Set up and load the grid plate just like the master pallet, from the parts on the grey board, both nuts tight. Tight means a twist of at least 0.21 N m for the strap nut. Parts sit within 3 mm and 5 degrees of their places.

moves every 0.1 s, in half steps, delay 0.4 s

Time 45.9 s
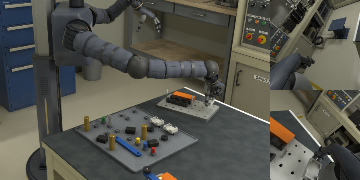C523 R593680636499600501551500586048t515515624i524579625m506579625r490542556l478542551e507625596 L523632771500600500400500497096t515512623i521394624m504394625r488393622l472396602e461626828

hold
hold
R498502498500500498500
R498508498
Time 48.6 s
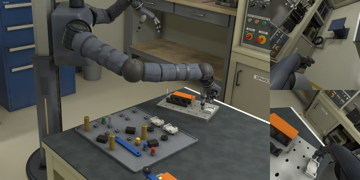C523 R586680632502600499554500584060t515509625i524584626m506584625r490540561l478540554e502626589 L523632771500600500400500497096t515512623i521394624m504394625r488393622l472396602e461626828

R387490444500522504500r500500502
R389492444500518504500r500500502
R395496448500514502500
R411506455500510502500
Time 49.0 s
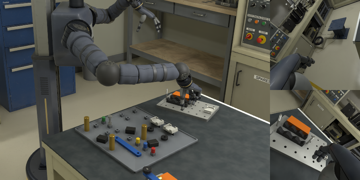C523 R561676619502600500565499576061t515509625i524584626m506584625r490540564l479539559e479621568 L523632771500600500400500497096t515512623i521394624m504394625r488393622l472396602e461626828

R432518466
R461528480502502502500
R485530491
R496520498
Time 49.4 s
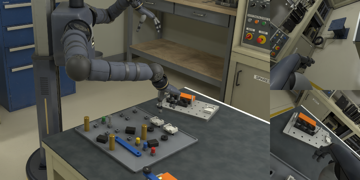C523 R538675607501600499574500567061t515509625i524584626m506584625r490540566l479539560e453613558 L523632771500600500400500497096t515512623i521394624m504394625r488393622l472396602e461626828

hold
hold
hold
R500510500t500504500i500496500m500496500
